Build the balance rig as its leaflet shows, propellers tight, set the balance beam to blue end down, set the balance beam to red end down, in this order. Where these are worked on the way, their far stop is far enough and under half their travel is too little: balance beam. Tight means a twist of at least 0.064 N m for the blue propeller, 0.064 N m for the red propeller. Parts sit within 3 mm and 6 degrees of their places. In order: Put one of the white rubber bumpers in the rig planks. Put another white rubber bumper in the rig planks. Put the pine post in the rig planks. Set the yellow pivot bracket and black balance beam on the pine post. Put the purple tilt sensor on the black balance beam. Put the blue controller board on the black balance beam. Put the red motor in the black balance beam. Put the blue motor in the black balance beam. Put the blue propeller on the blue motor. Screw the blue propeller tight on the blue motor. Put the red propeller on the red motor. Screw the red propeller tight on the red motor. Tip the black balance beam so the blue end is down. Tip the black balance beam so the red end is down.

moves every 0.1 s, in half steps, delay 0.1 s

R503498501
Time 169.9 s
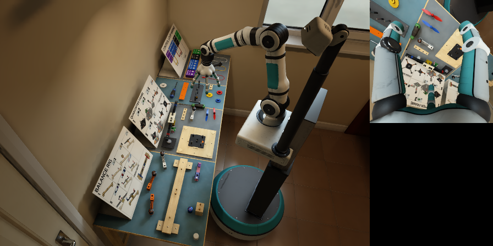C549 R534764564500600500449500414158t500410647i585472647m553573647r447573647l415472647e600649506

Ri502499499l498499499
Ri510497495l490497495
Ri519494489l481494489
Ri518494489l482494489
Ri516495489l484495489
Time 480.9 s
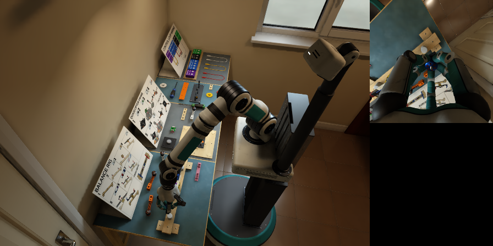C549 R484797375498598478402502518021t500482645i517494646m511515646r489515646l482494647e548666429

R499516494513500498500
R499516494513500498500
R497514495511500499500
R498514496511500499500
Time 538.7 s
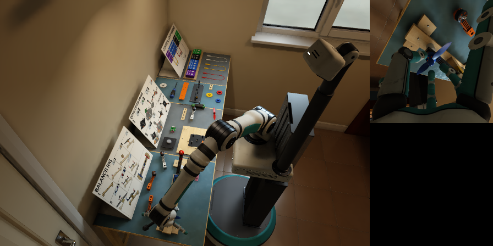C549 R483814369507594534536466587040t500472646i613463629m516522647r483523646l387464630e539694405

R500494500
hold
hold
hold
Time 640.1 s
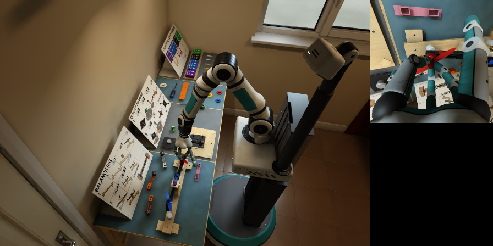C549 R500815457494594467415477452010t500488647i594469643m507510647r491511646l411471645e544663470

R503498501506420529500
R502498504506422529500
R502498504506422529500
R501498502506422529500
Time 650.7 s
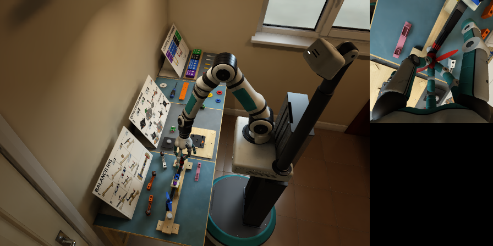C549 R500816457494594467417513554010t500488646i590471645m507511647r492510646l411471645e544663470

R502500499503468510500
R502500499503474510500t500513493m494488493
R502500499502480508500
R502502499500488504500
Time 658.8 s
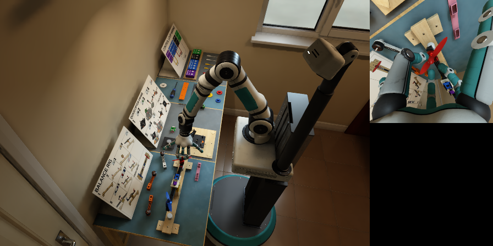C549 R500812458493594467490467406032t500477646i613463629m514519646r486520646l388464630e547661469

R501500502494580471500i501500499
R503500501494582471500i502499498
R503498501494582471500
R503498501494580471500i503499497
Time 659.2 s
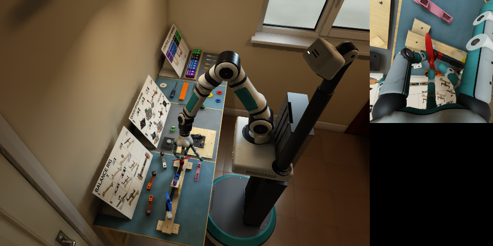C549 R500812458493594467431472433034t500476647i611464631m514520647r485520647l387464629e547661469

R501498502494580471500
R501500502494580471500
R503500501493582472500
R503498501494582474500
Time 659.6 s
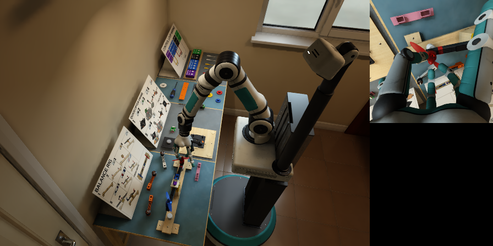C549 R500812458494594467401490488034t500476647i611464631m514520647r486520647l387464629e547661469

R504498503494580471500
R502498504494580471500
R501498502494580471500
R501498502495580473500
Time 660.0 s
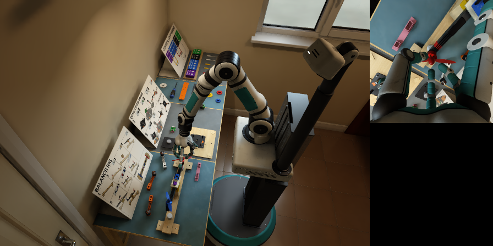C549 R500812458494594467413511548034t500475647i611464631m514520647r486520647l387464629e547661470

R503498501494570476500
R503498501494556480500
R503498501497542486500
R503500501499530489500
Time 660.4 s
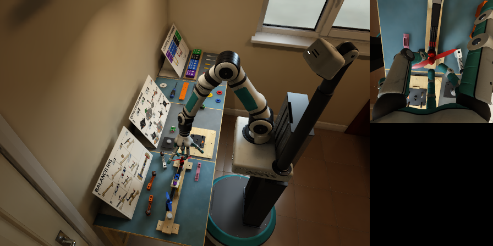C549 R500812458494594467453527584034t500475647i611464631m514520647r486520647l387464629e547661470

R502504499499516494500
R502506499
R502508499
R501510497
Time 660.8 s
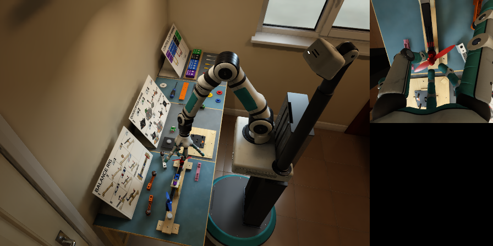C549 R500813458494594467467530590034t500475647i611464631m514520647r486520647l387464629e546662470

R501510497
R502506499
R502502499
hold
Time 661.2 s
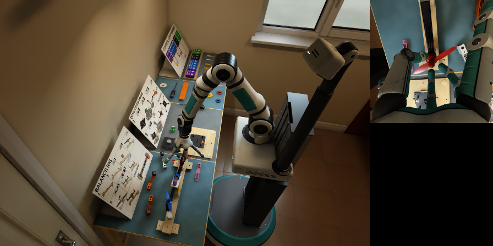C549 R500816457494594467467530590034t500475647i611464631m514520647r486520647l387464629e544663470

hold
hold
Rt500504500i501499498m497496500r502497500
Rt500505500m497495500r503495500
Rt500505500m496495500r503495500
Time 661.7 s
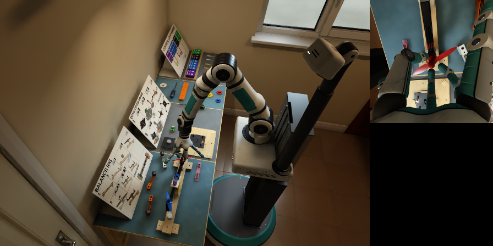C549 R500816457494594467467529590030t500477647i611464631m513519647r486519647l387464629e544663470

Rt500505500m496495500r504495500
Rt500505500m496495500r504495500
Rt500505500m496494499r504495499
Rt500505500m496494499r504495499
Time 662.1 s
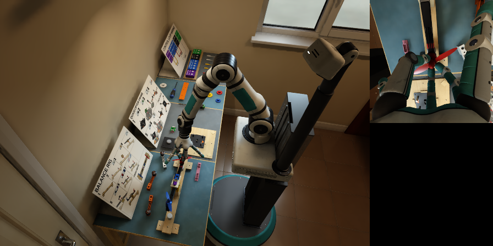C549 R500816457494594467467530590017t500484647i609464633m509513648r490513647l387464629e544663470

Rt500505500m496494499r504495499
Rt500502499m498497498r501498499
R503500501t500507495i502500498m496494495r504495496l503501503
R503500501t500512492i499501501m493490492r506492493l506501505
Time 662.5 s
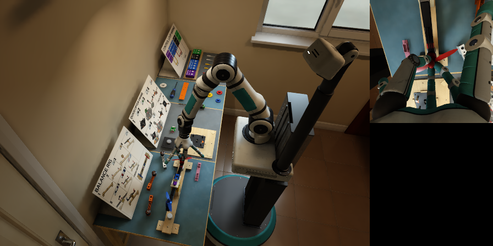C549 R500816457494594467467529590012t500486648i608464633m508511648r492511647l387464629e544663470

Rt500513492i496501503m492489492r507491493
Rt500511494i496501504m494491494r505493495l506502505
Rt500508495i496501503m495493495r504495496l506502505
Rl506502505
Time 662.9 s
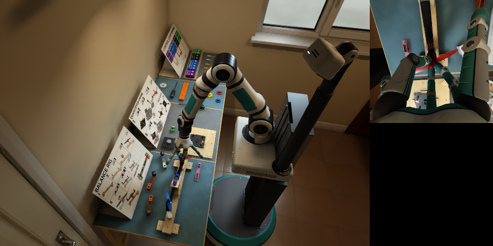C549 R500816457494594467467529590010t500487646i602467638m507510647r493510646l393465634e544663470

Ri497501502l506502504
Ri497501502r504495497l506502504
Rl506502504
Ri497501502l507502504
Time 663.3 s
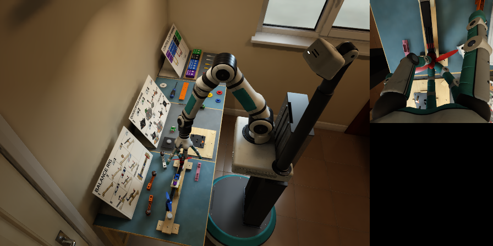C549 R500816457494594467467529590010t500487646i599468640m507511646r492510646l401468640e544663470

R503498501500492504500
R503498501501474511500
R503498501504454516500l504501502
R503498501505436522500t500509495m495492495r505494496l504502502
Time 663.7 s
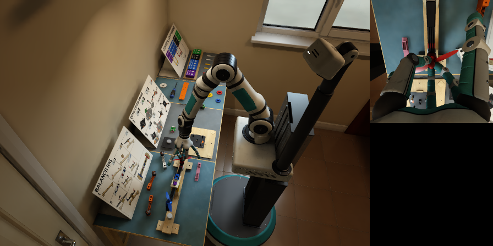C549 R500816457494594467453527584010t500487646i597468642m507511647r492510646l407469643e544663470

R503498501505424527500t500510494m494491494r506493495
R503498501506422529500t500511494m493490494r507492495
R503498501506420529500t500512493m493489493r507492494
R501498502505420527500l501500500
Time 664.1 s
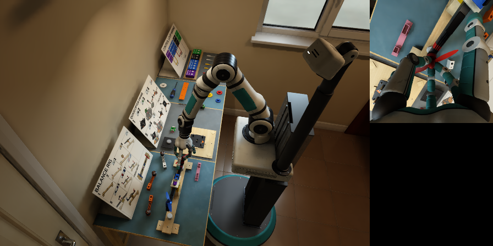C549 R500816457493594467411510545010t500487646i597468642m507511647r493510646l410471645e544663470

R501500502505420527500t500511494
R503500501506422529500
R503498501506422529500
R503496501506420529500
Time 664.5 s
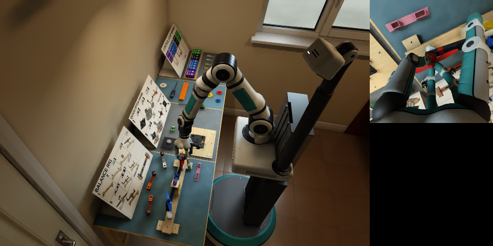C549 R500816457493594467402488486010t500487646i597468642m507510647r493510646l411471645e544663470

R503496501506420529500
R504498500506420529500
R504498500506420529500
R505500502506422526500
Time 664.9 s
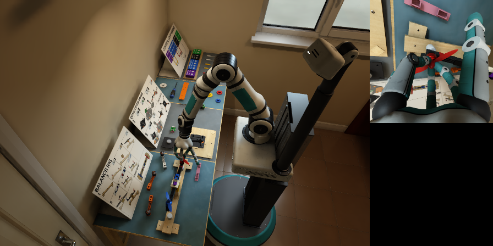C549 R500816457493594467433471432010t500487646i597468642m507510647r493510646l411471645e544663470

R505500502506428524500
R505500502505438522500
R505498502503450519500
R504498500502464513500
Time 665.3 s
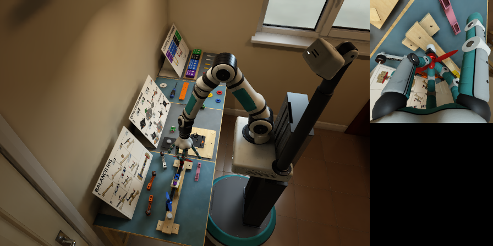C549 R500816457493594467481467408010t500487646i597468642m507511647r492510646l411471645e544663469

R504498500502478508500
R504500500
R503502501
R503502501
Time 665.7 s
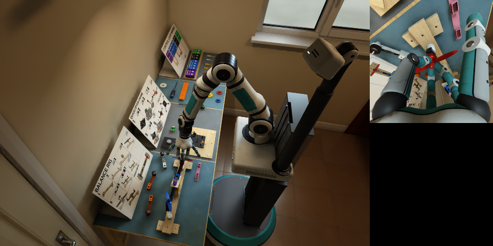C549 R500816456493594467496467406010t500487646i597468642m507510646r492510646l411471645e544663469

hold
hold
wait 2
R503500501499516494500
R502500499497536486500
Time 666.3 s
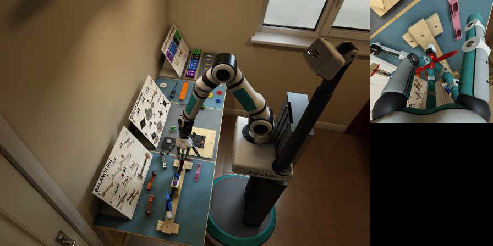C549 R500816456493594467495467406010t500487646i597468642m507510646r492510646l411471645e544663469

R503500501494558480500
R503500501494574476500
R503500501494580471500
R503500501494580471500
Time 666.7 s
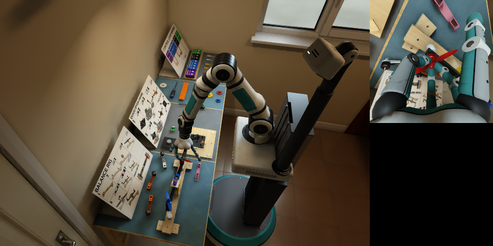C549 R500816456493594467454468417010t500487646i597468642m507510646r493510646l411471645e544663469

R503500501494580471500
R503500501494582471500
R503500501494582471500
R504500500494580471500
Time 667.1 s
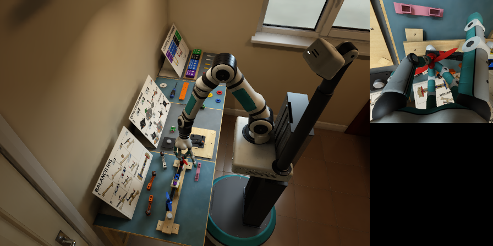C549 R500816457494594467409481463010t500487646i597468642m507510646r493511646l411471645e544663469

R504500500494580471500
R503500501494580471500
R503500501493582472500
R503500501493582472500r505491495
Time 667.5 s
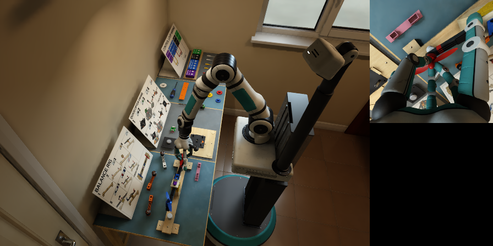C549 R500816457494594468403502524010t500487646i597468642m508510647r493511646l411471645e543664469

R503500501494580471500
R503500501494580471500
R502498499494580471500
R502498499494580471500
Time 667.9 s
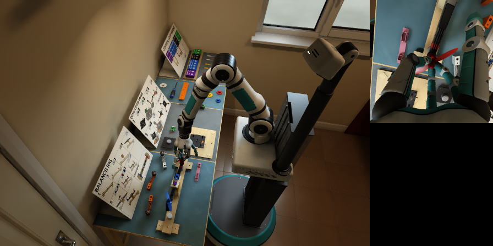C549 R500816457494594467438522575009t500487646i597468642m508510647r493510646l411471645e543664470

R502498499495582473500
R503498501495582473500
R503500501494580471500
R502500499494580471500
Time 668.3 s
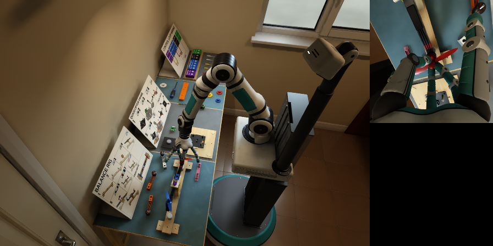C549 R500816457494594467499533594009t500487646i597468642m508510647r493510646l411471645e544664470

R502498499494582471500
R503498501494582471500
R501500502495580473500
R501500502495580473500
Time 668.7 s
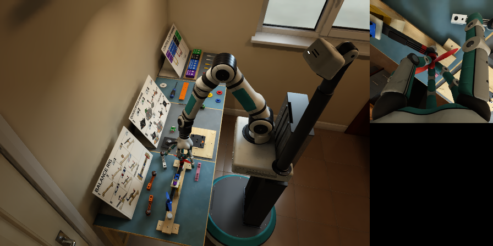C549 R500816456494594467561530574009t500487646i597468642m508510647r494510646l411471645e543664470

R501498502493580472500
R501498502493582472500
R501500502494582471500
R501500502494580471500
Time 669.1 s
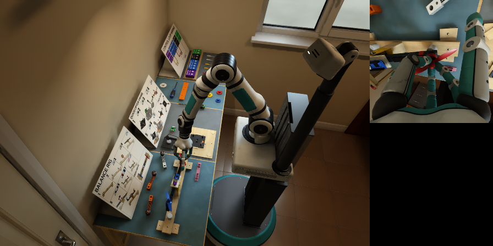C549 R500816456493594466596515522009t500487646i597468642m507510647r493510646l411471645e543664470

R501500502494580471500
R501500502495578473500
R501500502497570477500
R503500501496558479500
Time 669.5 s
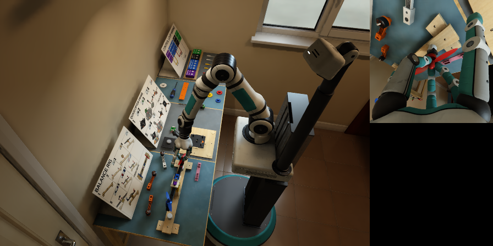C549 R500816456493594466592493462009t500487646i597468642m507510646r493510646l411471645e543664470

R503500501496542484500
R503500501499530489500
R503500501500516496500
hold
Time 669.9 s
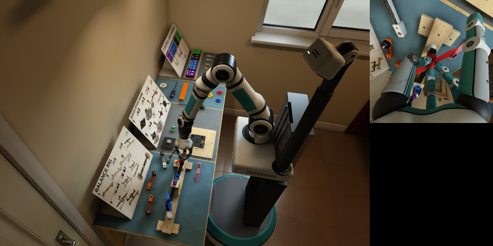C549 R500816456493594467572482433009t500487646i597468642m507510646r493510646l411471645e543664470

Rt501511493m492489492r504492495
hold
hold
Rt500506497m496494497r503496498
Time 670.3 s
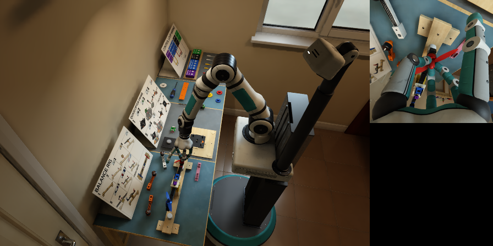C549 R500816456493594467570481431009t500487646i597468642m507510646r493510646l411471645e543664470

R504500503t500500501m501500500r501500500
Rt500499500r500501500
Rm501501500
Rt500499499r500501499
Rt500499500i501500499m501501500r500501500l498499499
Rt500495500i502499499m504505500r497505500l497499499
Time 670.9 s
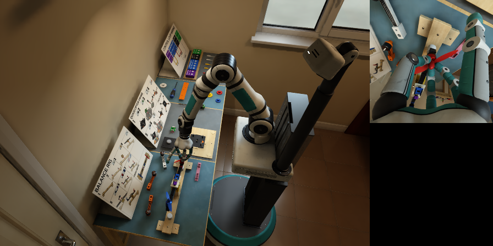C549 R500817456493594467570481431013t500485646i597468642m508512647r491511646l411471645e543664470

Rt500491500i509497494m507508500r494509500l487496493
Rt500490500i510497493m507509500r494509500l484495490
Ri506498495m505506500l485495490
Ri504499497l489496491
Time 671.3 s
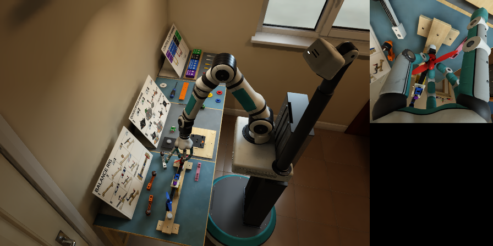C549 R500817457493594467570481432029t500477646i604466637m513518646r487518646l401468640e543664470

Ri505498495l492497494
Ri506498494l495498495
Ri504499496l497499497
Ri506498494
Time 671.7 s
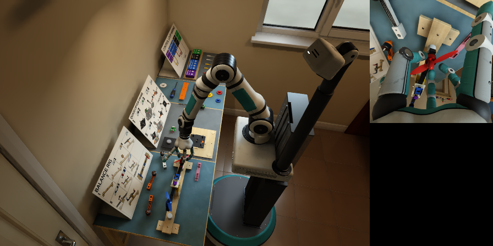C549 R500817457493594467571481432036t500474646i608465634m515521646r485521646l389464631e543664470

R503496501
Ri504499496
R504492503i504499496l499500500
R503490505
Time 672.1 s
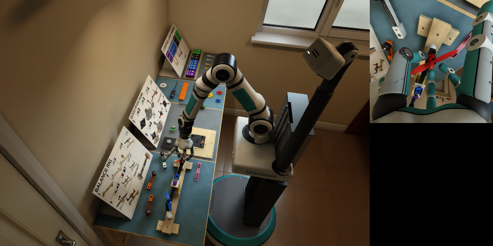C549 R500816456493594467571481432036t500474646i610464632m515521646r485521646l388463629e544663470

R501488506i504499496
R503486505
R504486507
R503490505
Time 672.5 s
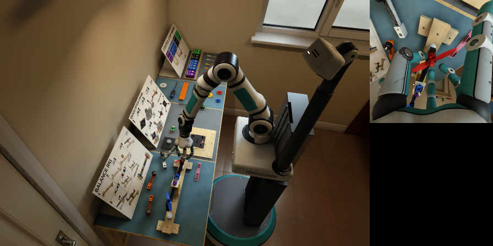C549 R500814457493594467571482432036t500474646i609465632m515521646r485521646l387463629e546662470

R502494504
hold
R503496501
hold
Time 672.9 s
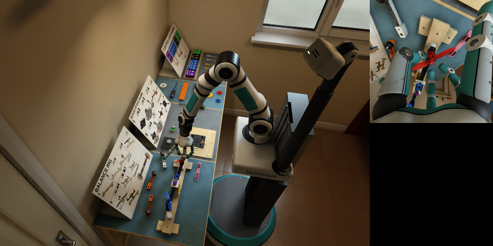C549 R500813458493594467571481432036t500474646i609465632m515521646r485521646l387463629e547661470

hold
hold
R502500504501482506500
R502500504502460513500t500503499i503499497m498497499r501498499l501500501
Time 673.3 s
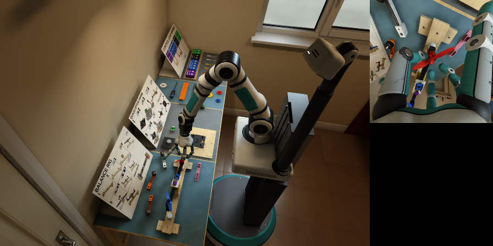C549 R500813458493594467572482433036t500474646i609465632m515521646r485521646l387463629e547661470

R503498501504440521500t500500501m499499500r500499500l501500500
R502498499506424529500t500501500
R502498499506416530500t500505498i501499499m497496498r503496498l502501501
R503496501506416529500t500501500i504499496m500501500r500501500l497499498
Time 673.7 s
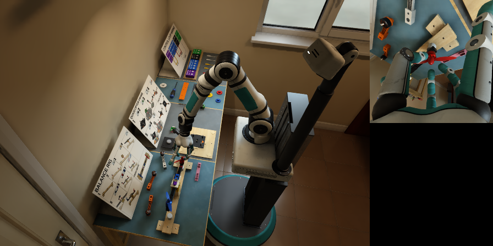C549 R500813458493594467597499476034t500475646i609465633m514520646r485520646l391464632e547661470

R501496502504416529500t500503499i503499497m498497499r502498499l497499497
R501498502505416531500t500498501i504499496m501502501r499502501l495499496
R501500502506416530500t500501500i503499497m500499500r500499500l498499498
R500498500506414530500t500498501m501501501r499501501l498499498
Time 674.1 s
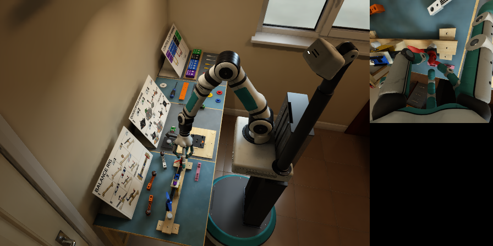C549 R500812458493594467590520539030t500477646i609465632m513519646r486519645l388464630e547661470

R503498501506414529500m501501501
R504498503506416529500
R503498501505416531500
R501498502505416531500
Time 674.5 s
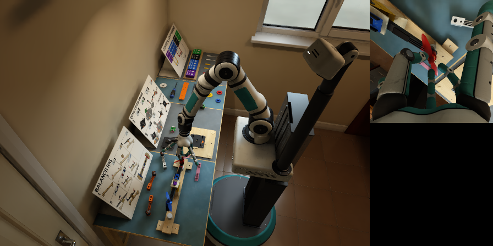C549 R500812458494594467541533585033t500476646i610465632m514519647r486520646l387463629e547661470

R502500504506414529500
R504500503506414529500
R503498501505416531500
R503498501505418531500
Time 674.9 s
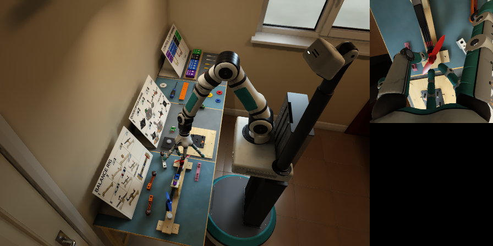C549 R500813458494594467473530591033t500476646i610465632m514519647r486520646l387463629e547661470

R504498503506428526500
R503498501506440520500
R502498499503454514500
R502500499501468511500
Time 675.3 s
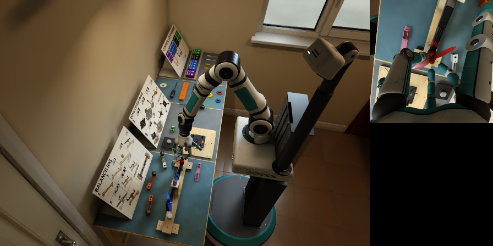C549 R500812458494594467426518565033t500476646i610465632m514519647r486520646l387463629e547661470

R502504499501484506500
R502506499
R502508499
R502508499
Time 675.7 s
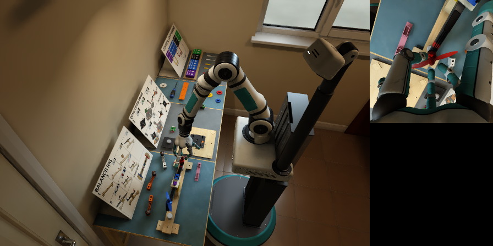C549 R500814457494594467419515557033t500476646i610465632m514519647r486520646l387463629e546662470

R502508499
R502504499
R502502499
R504500498
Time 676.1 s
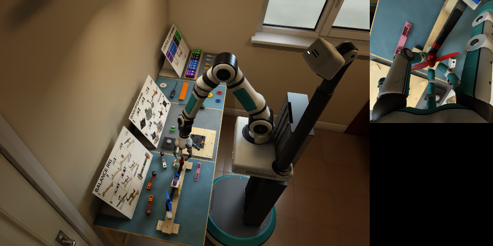C549 R500815457494594467419515557033t500476646i610465632m514519647r486520646l387463629e544663470

hold
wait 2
Rt500503500m498497500r501498500
Rt500504500m497496500r502497500
Rt500504500m497496500
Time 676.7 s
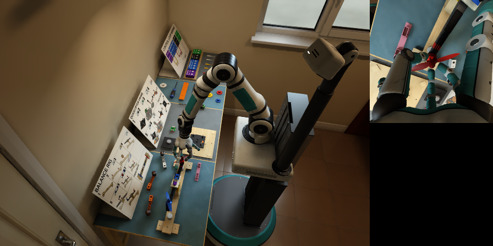C549 R500815457494594467419515557031t500477646i610465632m514518647r486519646l387463629e544663470

Rt500504500m497496499r503497500
Rt500504500m497496499r503497500
Rt500504500m497496500r503497500
Rt500504500m497496500r502496500
